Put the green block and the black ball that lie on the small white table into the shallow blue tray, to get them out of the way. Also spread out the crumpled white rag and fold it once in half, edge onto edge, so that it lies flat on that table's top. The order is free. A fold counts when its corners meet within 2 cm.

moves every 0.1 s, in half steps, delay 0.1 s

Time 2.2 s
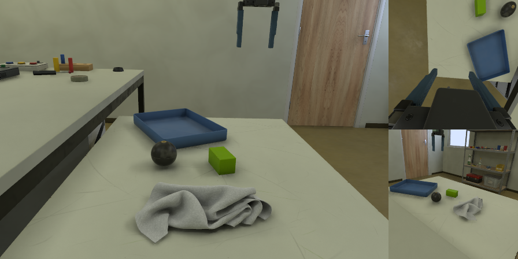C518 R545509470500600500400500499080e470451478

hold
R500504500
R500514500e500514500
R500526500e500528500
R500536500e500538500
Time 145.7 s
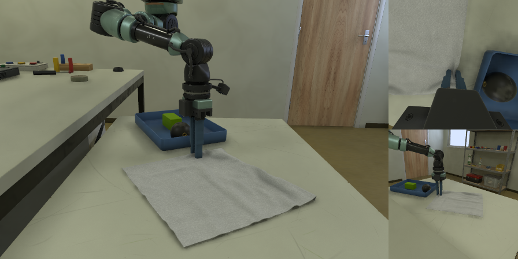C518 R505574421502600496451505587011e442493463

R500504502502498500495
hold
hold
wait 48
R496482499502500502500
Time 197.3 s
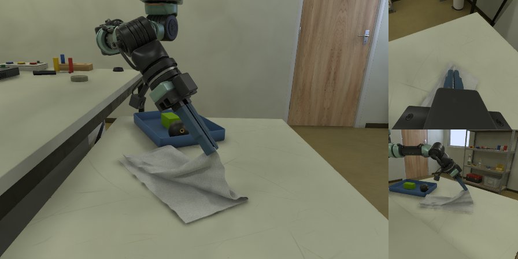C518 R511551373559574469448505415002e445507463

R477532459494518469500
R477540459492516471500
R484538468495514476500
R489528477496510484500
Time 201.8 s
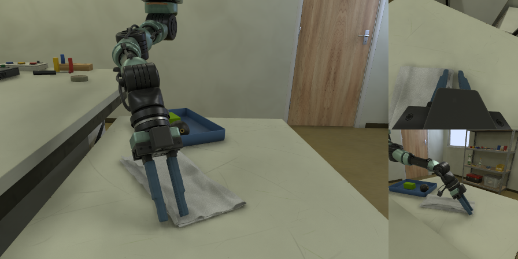C518 R495571351528578445411500455024e460510459

R476488487
R479476493
R488462502504500501500
R494456513510498503500
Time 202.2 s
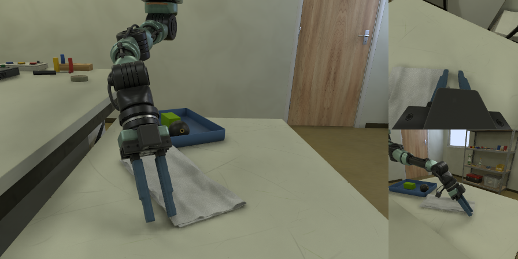C518 R489568349527577443410499456024e459508459

R504462530519496508500
R508474545526496513500
R513476553530498516500
R513478555528498516500
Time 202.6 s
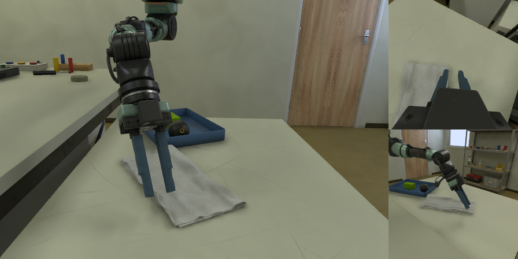C518 R490560356523587456412500453024e462501458

R512482547522498513500
R507488535517498510500
R505494520
hold
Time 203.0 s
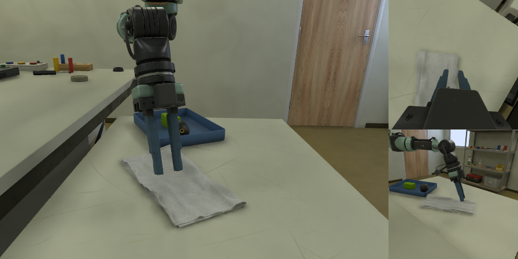C518 R492556365515594470412499452024e464497457

hold
hold
R478498499500496498540
R453496498499490494540e468494502
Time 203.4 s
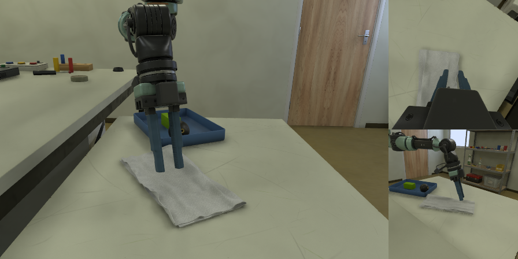C518 R492556366515594471413499451024e463497458

R431494499499488492540
R419492498497486494539
R432494501496488497500
R452496500496494499500
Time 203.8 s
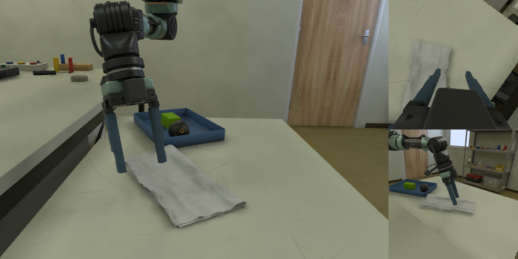C518 R479555365522593471417502444070e456497459

R476498499
hold
hold
hold
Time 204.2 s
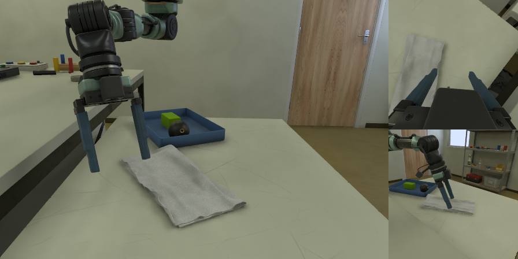C518 R472554365523593470418502442080e452497460

R493498521504500503500
R482498547511498505500
R471496570515500506500
R467496587517500508500
